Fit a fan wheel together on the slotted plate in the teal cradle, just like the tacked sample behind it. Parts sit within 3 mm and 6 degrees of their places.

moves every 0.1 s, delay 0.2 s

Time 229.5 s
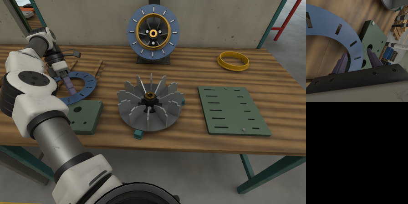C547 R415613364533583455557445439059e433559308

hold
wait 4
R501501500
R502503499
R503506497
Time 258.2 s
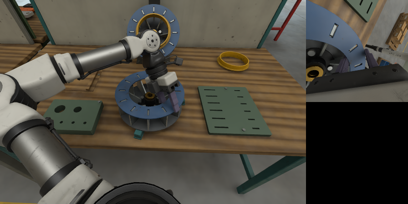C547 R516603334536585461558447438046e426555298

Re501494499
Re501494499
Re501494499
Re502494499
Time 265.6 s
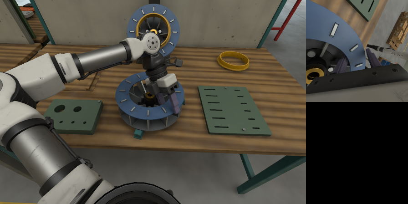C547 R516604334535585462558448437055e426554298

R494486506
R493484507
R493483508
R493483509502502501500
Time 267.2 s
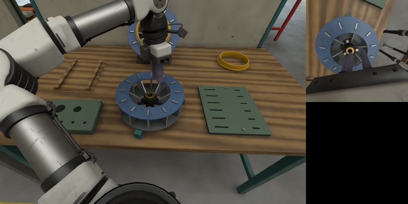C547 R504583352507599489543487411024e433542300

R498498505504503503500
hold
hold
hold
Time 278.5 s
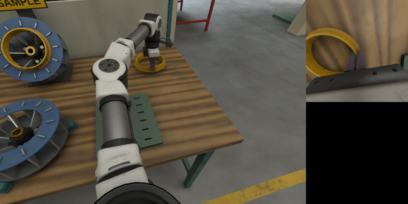C547 R499619416500600498518498402005e471566332

R500492501503500500500
hold
R500496501
hold
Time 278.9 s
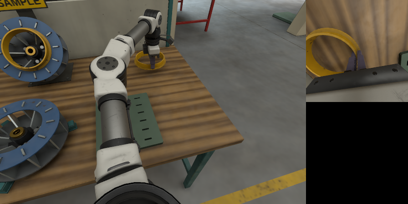C547 R499615416500600499518499402005e470564331

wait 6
R499496501
hold
hold
hold
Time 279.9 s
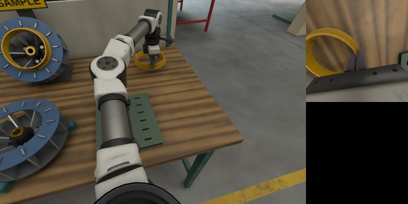C547 R499615417500600499518499402005e470564331

R500490501502499501500
R499483500502498501500
R498477499503497500500
R497474496502497500500
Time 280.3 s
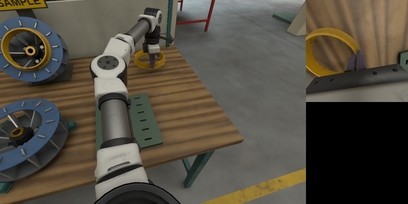C547 R499613417500600499519499402005e471563331

R494470493502496500500
R491467489502495500500
R485467483502494501500
R481468477502493501500
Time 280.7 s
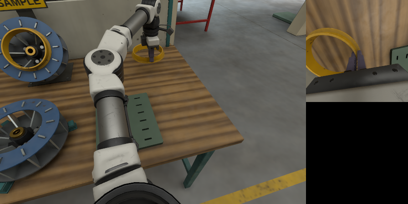C547 R497603414500600500524500403005e469558330

R476471471502493500500
R473476466501493500500
R470482463501492500500
R469487462501492500500
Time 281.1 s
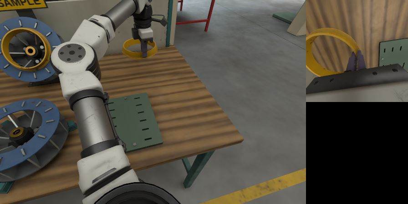C547 R488591404500600501534501406005e457551323

R469491462502493501500
R470493462502493501500
R469496461501492500500
R468497460501492500500
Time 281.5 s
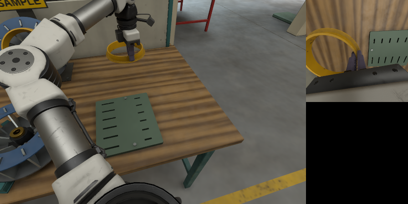C547 R475587387500600501544501410005e439546309

R468498461501493501500
R468497461501493501500
R468497461501492501500
R467497461502492501500
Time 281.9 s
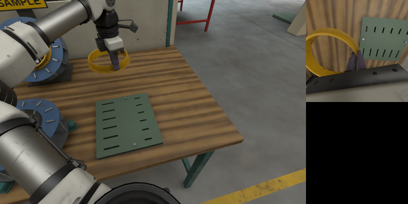C547 R461587369500600500555500417005e423544288

R468497461502493501500
R468498461501493500500
R468498462501492500500
R468497462501492501500
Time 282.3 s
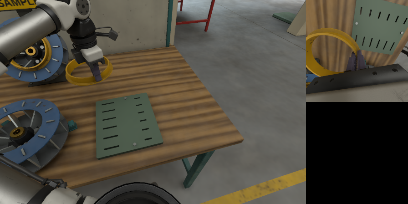C547 R449586354500600501563501423005e416544273

R469497461501493501500
R469497461501493501500
R468498461501492501500
R468498461501492502500
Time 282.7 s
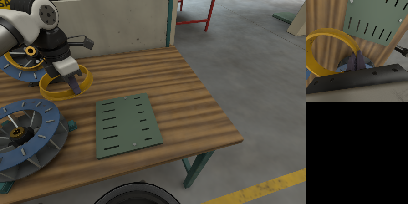C547 R436586337501600501572500430005e412546254

R468497461501492502500
R469497462501493501500
R470498464501493501500
R473499467501494502500
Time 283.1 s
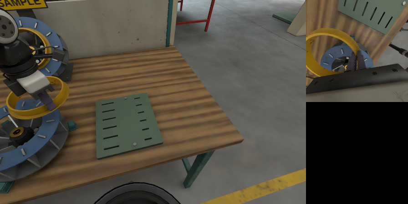C547 R422586321500600501580500439005e411548235

R476502472501494502500
R480505477501495501500
R486511484501496501500
R492515490501497502500
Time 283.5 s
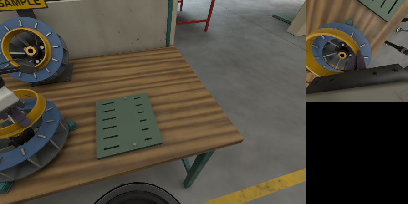C547 R410588306501600501585500448005e414553218

R497515496501498502500
R499511499
R500505500
hold
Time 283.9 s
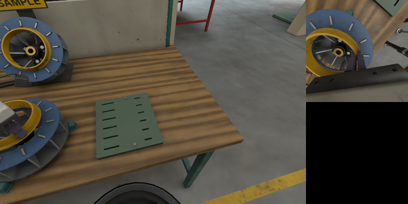C547 R408595303501600501587500450005e414556215

hold
hold
R499497500500500503500
hold
hold
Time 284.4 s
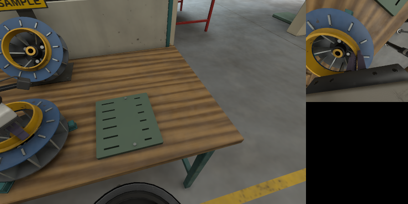C547 R408596303501600501587500450005e414557215

R500498500
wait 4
R500498500
R500499500
R500500499
R500500499
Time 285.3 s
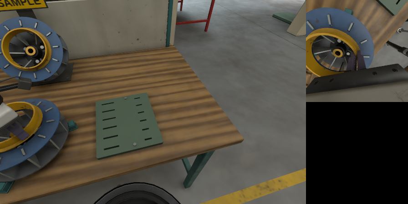C547 R408596303500600500587501450005e414556215

R500500500
hold
hold
R499498500
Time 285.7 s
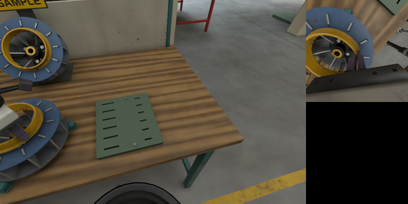C547 R408597303500600500587500450005e414557215

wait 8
R500498500
hold
R500499500
R500499500
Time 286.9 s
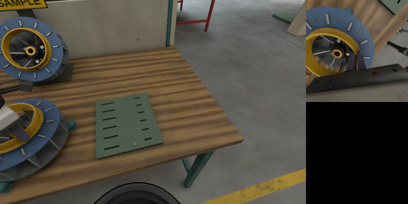C547 R408597303500600500587501450005e414557215

R500499500
R500499500
R500500499
R500500499
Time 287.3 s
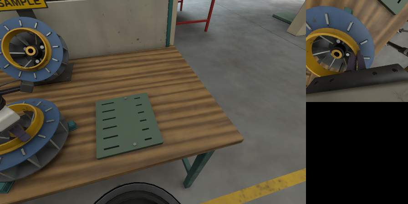C547 R408598303500600500587500450005e413557214

R500500500
R500500500
hold
R500499500
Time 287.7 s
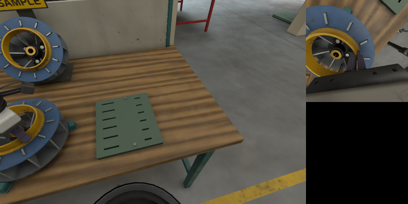C547 R408599303499600500587501450005e413558214

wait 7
R499501500500500500517
hold
hold
hold
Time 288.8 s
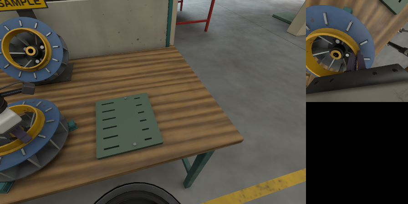C547 R408599303500600500587500450005e413558214

hold
R500501500
R501499500
R501496500
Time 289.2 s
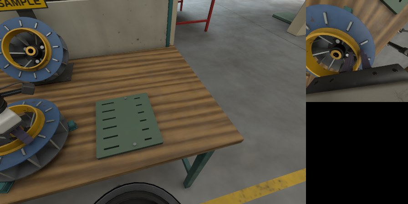C547 R408600303499600500587501450022e413558214

R500491500
R500487500
R500482500
R500478501
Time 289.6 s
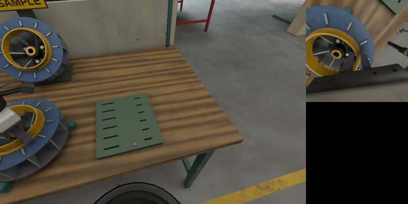C547 R408598303499600500587501450022e413557214

R501473501500500500540
R503469501500500500540
R508467501500500500540
R514467503500500500540
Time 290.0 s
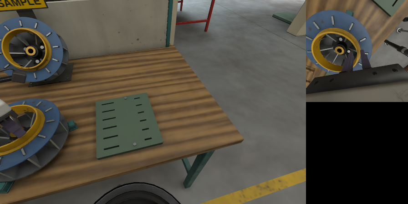C547 R408589303499600500587501450022e414553216

R519469505500500500540
R523472508500500500540
R524477508499500500533
R523483507e500491512
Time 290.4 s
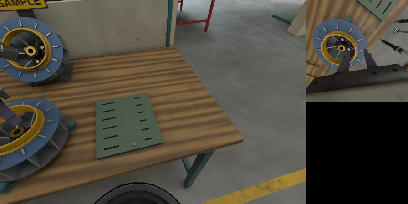C547 R414575305499600501587501450047e416545219

R519488506
R514492505e497501510
R510495503
R504498502
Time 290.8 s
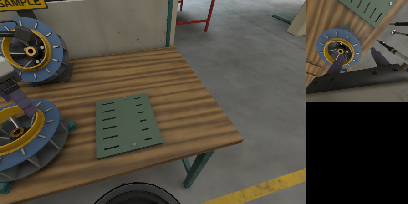C547 R423567308499600500587501450080e417540223

hold
R500500500
hold
hold
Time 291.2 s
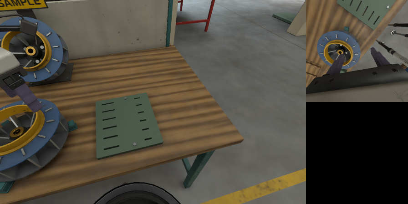C547 R426565309499600500587501450080e416540225

hold
hold
hold
hold
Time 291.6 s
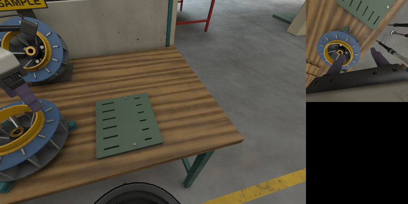C547 R426565309499600500587501450080e416540225

hold
hold
hold
hold
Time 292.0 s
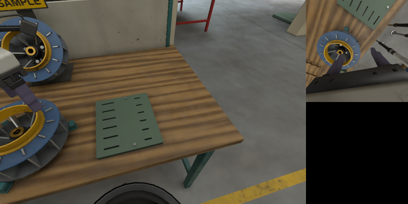C547 R426565309499600500587501450080e416540225

done
